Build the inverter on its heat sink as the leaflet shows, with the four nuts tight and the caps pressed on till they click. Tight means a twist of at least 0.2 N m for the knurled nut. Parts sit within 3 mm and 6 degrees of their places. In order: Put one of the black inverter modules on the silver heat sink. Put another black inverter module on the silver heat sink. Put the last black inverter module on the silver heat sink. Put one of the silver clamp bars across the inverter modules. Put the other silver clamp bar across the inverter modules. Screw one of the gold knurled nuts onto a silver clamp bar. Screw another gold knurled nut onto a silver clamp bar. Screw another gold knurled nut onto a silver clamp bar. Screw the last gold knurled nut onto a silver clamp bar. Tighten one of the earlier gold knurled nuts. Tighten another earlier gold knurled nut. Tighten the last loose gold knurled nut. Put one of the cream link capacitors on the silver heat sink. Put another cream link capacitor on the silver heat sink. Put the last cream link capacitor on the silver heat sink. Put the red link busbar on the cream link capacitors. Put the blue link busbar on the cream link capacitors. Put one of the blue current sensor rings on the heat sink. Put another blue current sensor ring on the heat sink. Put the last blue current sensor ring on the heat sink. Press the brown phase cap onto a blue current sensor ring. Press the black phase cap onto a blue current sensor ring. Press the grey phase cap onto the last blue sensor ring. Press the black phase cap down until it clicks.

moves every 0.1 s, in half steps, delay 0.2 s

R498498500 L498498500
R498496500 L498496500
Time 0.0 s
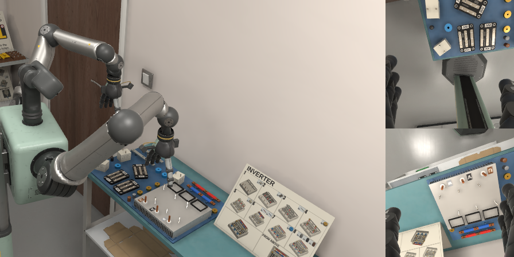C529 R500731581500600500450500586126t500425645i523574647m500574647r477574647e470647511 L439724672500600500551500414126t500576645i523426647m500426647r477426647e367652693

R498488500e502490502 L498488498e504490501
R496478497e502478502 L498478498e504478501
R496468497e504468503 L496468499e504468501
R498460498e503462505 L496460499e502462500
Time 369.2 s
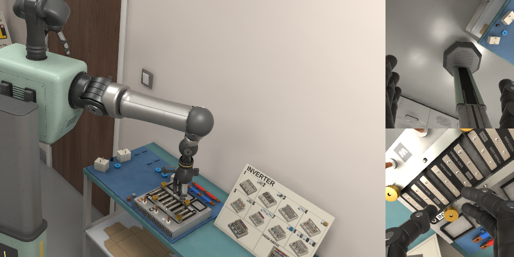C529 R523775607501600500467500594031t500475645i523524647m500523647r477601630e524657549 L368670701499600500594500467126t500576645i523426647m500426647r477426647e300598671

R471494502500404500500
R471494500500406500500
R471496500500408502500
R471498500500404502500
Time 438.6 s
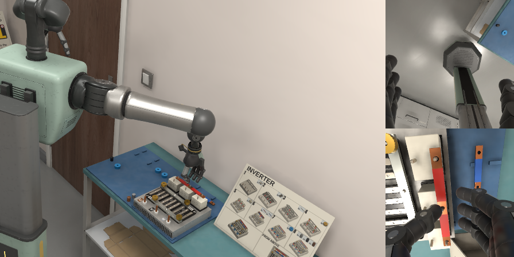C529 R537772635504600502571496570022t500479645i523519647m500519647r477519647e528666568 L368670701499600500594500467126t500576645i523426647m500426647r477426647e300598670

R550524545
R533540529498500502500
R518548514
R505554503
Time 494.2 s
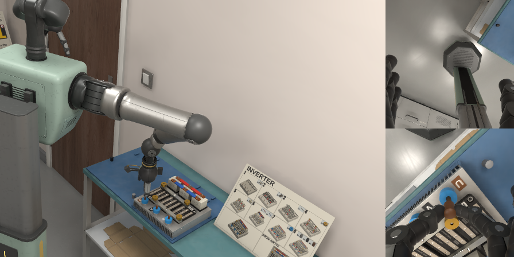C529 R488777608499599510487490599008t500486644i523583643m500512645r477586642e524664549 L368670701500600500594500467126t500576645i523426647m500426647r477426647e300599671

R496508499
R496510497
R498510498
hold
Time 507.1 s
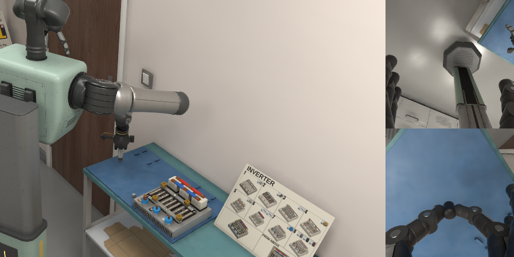C529 R455783671499599511490489599008t500486643i523578645m500512645r477581644e513681623 L368670701500600500594500467126t500576645i523426647m500426647r477426647e300599671

R550480414
R550480414
R550482412500498500500
R548484414
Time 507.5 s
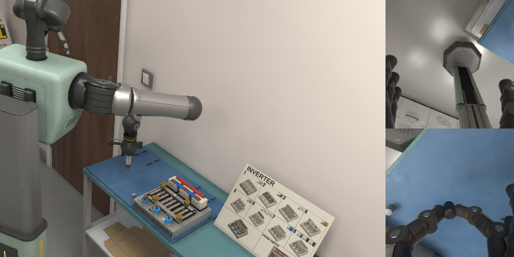C529 R466779653499599511489489599008t500486643i523578645m500512645r477581644e523676604 L368670701500600500594500467126t500576645i523426647m500426647r477426647e300599671

R548486414
R550488414
R550488414498498500500
R548488416
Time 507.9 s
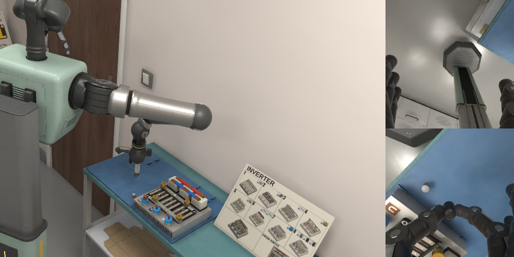C529 R477776634499599511488489599008t500486643i523578645m500512645r477581644e528671577 L368670701500600500594500467126t500576645i523426647m500426647r477426647e300599671

R548488414
R548488416
R548488414
R547490418500498500500e453466390
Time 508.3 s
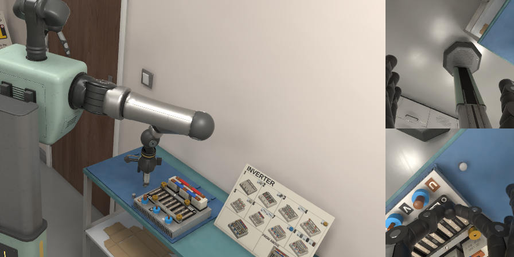C529 R488773615499599510487490599008t500486643i523578645m500512645r477581644e524664550 L368670701500600500594500467126t500576645i523426647m500426647r477426647e300599671

R539498430e452476415
R532506443
R520516463
R509520484
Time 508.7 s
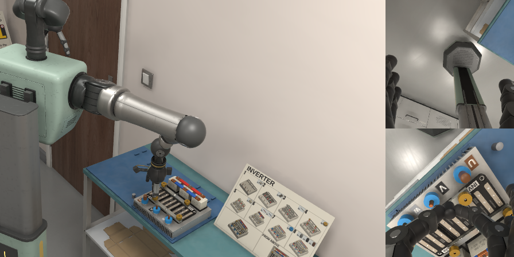C529 R498773598498599510486489598008t500486643i523578645m500512645r477581644e515658530 L368670701500600500594500467126t500576645i523426647m500426647r477426647e300599671

R504520493
R498514498
hold
R496500497
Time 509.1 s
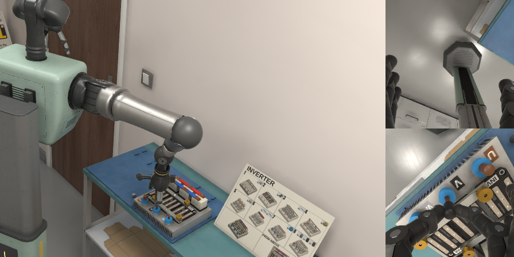C529 R501777595498599510486490598008t500486643i523578645m500512645r477581644e515658531 L368670701499600500594500467126t500576645i523426647m500426647r477426647e300599671

hold
hold
R498500500
R498502500
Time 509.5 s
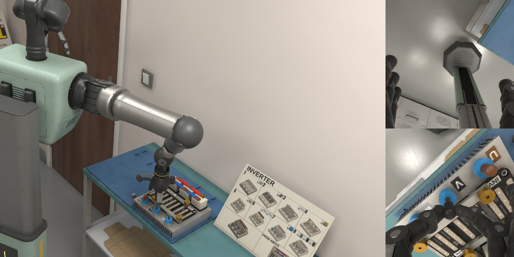C529 R501777595498599510486490598008t500486643i523578645m500512645r477581644e515658531 L368670701499600500594500467126t500576645i523426647m500426647r477426647e300599671

R498506498
R498508498
R498510500
R496510499
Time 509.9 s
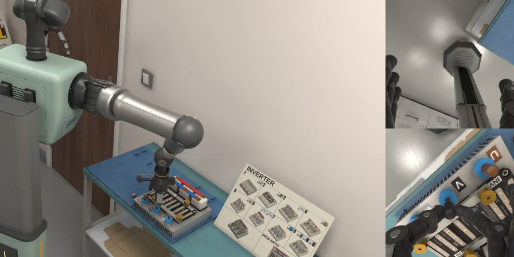C529 R501779595498599510486490598008t500486643i523578645m500512645r477581644e516658532 L368670701499600500594500467126t500576645i523426647m500426647r477426647e300599671

hold
hold
R498498498
hold
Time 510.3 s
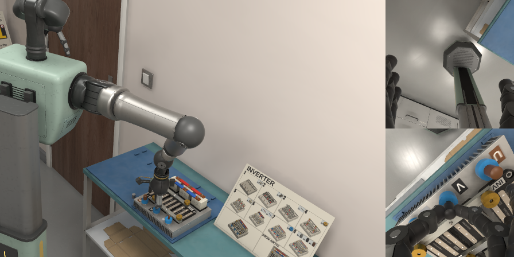C529 R501781595498599510486490598008t500486643i523578645m500512645r477581644e516658533 L368670701499600500594500467126t500576645i523426647m500426647r477426647e300599671

hold
R498504498
R498510498t500517492m500474486
R496510497t500506498m500490497
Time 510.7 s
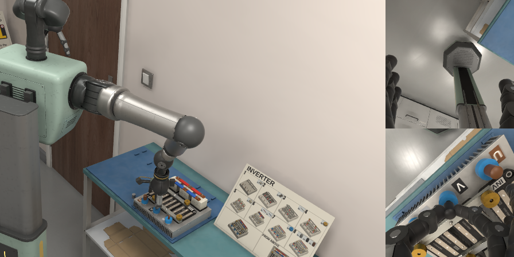C529 R501781595498599510486490598008t500486643i523578645m500512645r477581644e516658533 L368670701499600500594500467126t500576645i523426647m500426647r477426647e300599671

R496506497t500499500m500500501
Rm500500499
Rt500499500m500500499
R498496500t500499500m500500499
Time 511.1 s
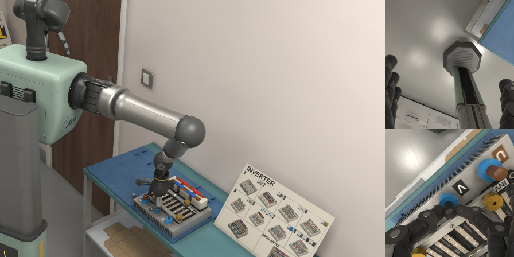C529 R501783595498599510486490598011t500485644i523578645m500514646r477581644e517659534 L368670701499600500594500467126t500576645i523426647m500426647r477426647e300599671

R498494500t500497500m500501500
R498484500m500501499
R498476500
R498474500i500503499m500501500r500503499
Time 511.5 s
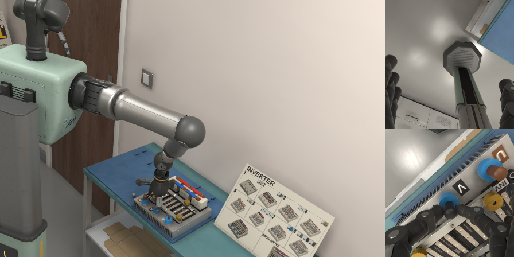C529 R501782595498599510486490598015t500483644i523578645m500516646r477581644e517658533 L368670701499600500594500467126t500576645i523426647m500426647r477426647e300599671

R500478500t500498501i500514492m500503501r500512493
Rt500498501i500514492r500512493
R498496500t500498501i500513492m500503501r500509494
Ri500512491r500510492
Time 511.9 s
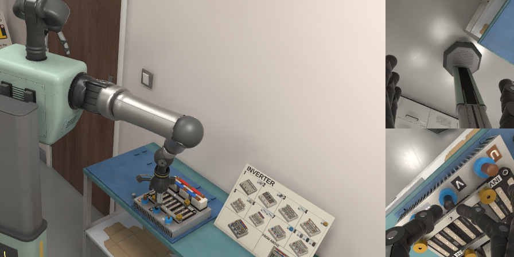C529 R501777595498599510486489598018t500481644i523585642m500517646r477588641e515657531 L368670701499600500594500467126t500576645i523426647m500426647r477426647e300599671

Rt500498500i500510492r500508493
Rr500507494
Rt500499500i500504496r500507494
R496498499r500506495
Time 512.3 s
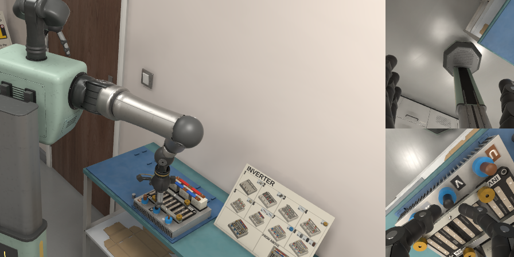C529 R501777595498599510486490598022t500479645i523599632m500519646r477597634e515657531 L368670701499600500594500467126t500576645i523426647m500426647r477426647e300599671

hold
R496498499i500501499
Ri500501500
hold
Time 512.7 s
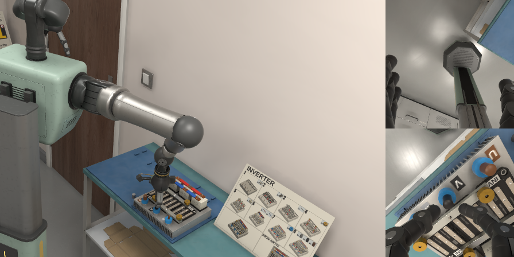C529 R501777595498599510486490598023t500479645i523602629m500519646r477602629e515657531 L368670701499600500594500467126t500576645i523426647m500426647r477426647e300599671

hold
Rt500503500m500497500
Rt500504500m500496500
Rt500504500m500496500
Rt500504500m500496500
